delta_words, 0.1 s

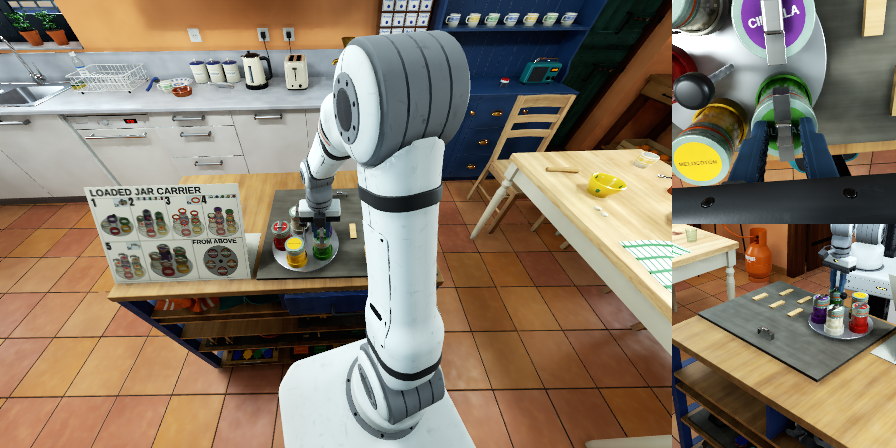R -44 562 484, 0 100 0, 100 0 3, 26. Camera 686, 0 73 68, 100 0 0

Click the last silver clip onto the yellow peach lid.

R up 5
